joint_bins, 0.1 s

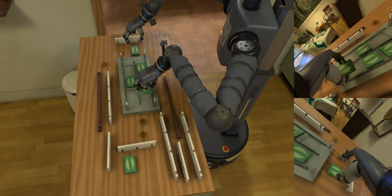R joints 103 26 -104 100 -114 63 -112, 578 -22 89, 0 0 -100, 96 27 0, 48, tips 15 15 124, 24 78 126, 6 78 125, -10 41 63, -21 39 58. L joints 78 73 -71 132 56 -88 75, 467 298 95, 1 0 -100, -96 -30 -1, 40, tips 15 -20 124, 24 -75 125, 6 -75 126, -10 -40 59, -21 -40 54. Torso joints 645. Base. Camera 365 1006 930, 9 -61 -79, -99 -14 0

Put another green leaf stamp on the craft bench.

130 125 130 127 130 131 129 127 128 128 128 128 128 128 128 128 128 128 128 128 128 128 128 131 134 132 126 133 121 130 67 128 128 128 128 128 128 128 128 128 128 128 128 128 128 128 128 128 128 128
